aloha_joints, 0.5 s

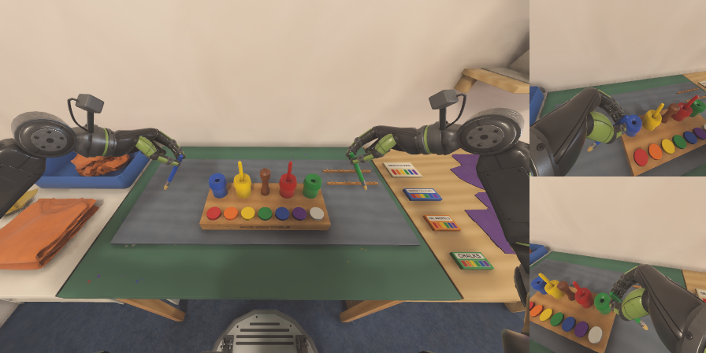R joints 38 57 -9 115 83 -77 50, 468 -235 235, 0 65 -76, 100 0 0, 7, tips 16 36 124, 23 58 125, 6 58 125, -10 43 56, -22 42 51. L joints 45 69 -26 115 89 -63 50, 469 234 228, -1 -65 -76, -100 0 1, 8, tips 15 -35 124, 24 -58 125, 6 -58 125, -10 -42 56, -22 -42 51. Torso joints 357. Base. Head 0 45. Camera 103 0 529, 71 0 -71, 0 -100 0
[0.791, 1.206, -0.446, 2.005, 1.561, -1.105, 0.874, 0.08, 0.015, -0.035, 0.124, 0.024, -0.058, 0.125, 0.006, -0.058, 0.125, -0.010, -0.042, 0.056, -0.022, -0.042, 0.051, 0.666, 1.003, -0.158, 2.008, 1.440, -1.352, 0.870, 0.07, 0.016, 0.036, 0.124, 0.023, 0.058, 0.125, 0.006, 0.058, 0.125, -0.010, 0.043, 0.056, -0.022, 0.042, 0.051, 0.357, 0.000, 0.000, 0.000, 0.000, 0.785]

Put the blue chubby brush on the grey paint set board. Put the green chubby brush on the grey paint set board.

[0.818, 1.243, -0.552, 2.108, 1.310, -1.255, 0.845, 0.00, 0.016, -0.043, 0.122, 0.023, -0.055, 0.124, 0.006, -0.054, 0.123, -0.011, -0.043, 0.056, -0.022, -0.042, 0.051, 0.675, 1.087, -0.292, 2.105, 1.235, -1.444, 0.798, 0.00, 0.015, 0.043, 0.121, 0.024, 0.055, 0.124, 0.007, 0.055, 0.124, -0.010, 0.043, 0.056, -0.021, 0.041, 0.052, 0.357, 0.000, 0.000, 0.000, 0.000, 0.785]
